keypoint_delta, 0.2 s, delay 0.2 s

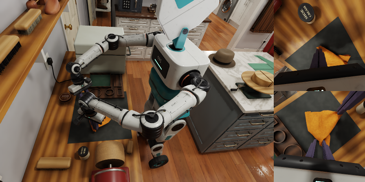R -229 778 619, 23 96 -19, -61 -1 -79, 26. L -150 780 461, 4 100 9, -93 0 37, 2. Base. Camera 830, 8 71 70, 99 -11 0

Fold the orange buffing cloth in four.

R525445510494501485477501502 L471493468494500499503500497
